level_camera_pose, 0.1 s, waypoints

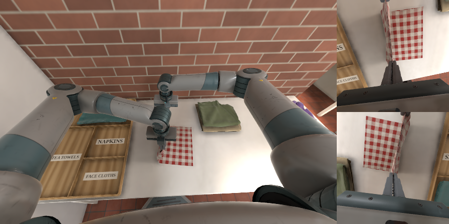R -12 616 464, 0 100 -1, -100 0 5, 3. L -29 617 264, 0 100 0, 100 0 -5, 3. Base. Head -7 51. Camera 1578, 0 78 63, 100 0 0
R497654366500600499400500505003 L493654316500600500600500495003 B500500500 E500500

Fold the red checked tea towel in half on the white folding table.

R493654366502600500400502505002 L489654316501600500600499495005 B498489498
